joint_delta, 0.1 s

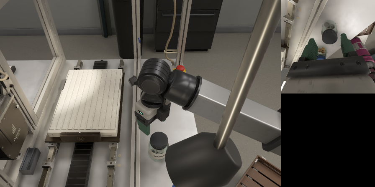R joints -30 109 190 208 0 -109 30, 704 446 106, 0 0 -100, 0 -100 0, 61. Camera 431 759 654, 50 -49 -71, -71 -71 -1

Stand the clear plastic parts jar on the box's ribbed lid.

R496499492492499501504533
